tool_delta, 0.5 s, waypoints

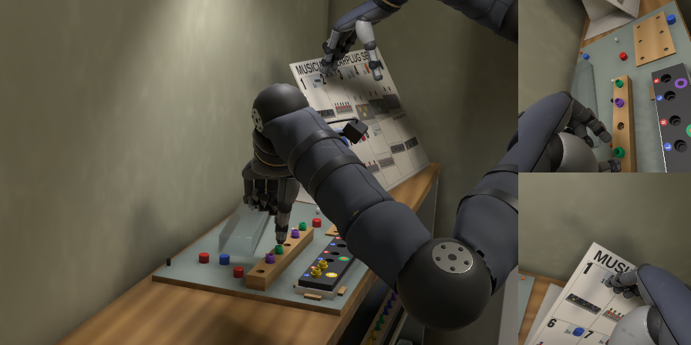R 174 187 1406, 0 100 0, -74 0 68, 96, tips 15 -12 123, 21 106 124, 4 106 125, -13 107 122, -28 104 102. L 41 377 1058, 0 100 -1, 7 -1 -100, 10, tips 15 -29 125, 16 -64 126, 6 -44 75, -10 -40 66, -21 -39 59. Camera 446, 1 27 96, 100 -3 0

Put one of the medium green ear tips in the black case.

R500500500 L498497522500500500499i500500500m500500500r500500499l501500499
